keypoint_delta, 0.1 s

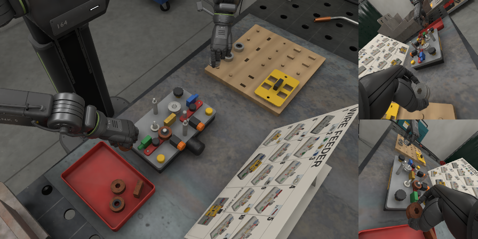R -145 677 405, 0 100 0, 97 0 24, 21, tips 12 16 104, 12 62 105, 5 38 53, -9 36 47, -18 35 43. L 111 678 711, 0 100 0, 14 0 99, 21, tips 12 -16 104, 13 -61 105, 5 -38 53, -8 -36 47, -18 -35 43. Base. Camera 778, 0 82 58, 100 0 0

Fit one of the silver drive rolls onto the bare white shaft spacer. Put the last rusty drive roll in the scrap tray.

R475517473514501510486501492t501518496i502482496m500500500r500500500l501499500 L454490443501501485498500515t502481496i502518495m500500501r500500500l501501501 B500500500
